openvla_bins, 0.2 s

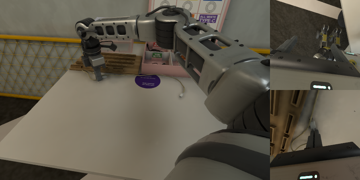R -165 -56 586, 0 75 67, 55 56 -62, 2. L -377 62 -141, 0 74 67, 77 -43 48, 110. Base. Head -40 42. Camera 363, 0 -74 -67

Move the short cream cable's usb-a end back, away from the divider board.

125 133 119 128 135 134 0 128 128 128 128 128 128 255 128 128 128 128 128
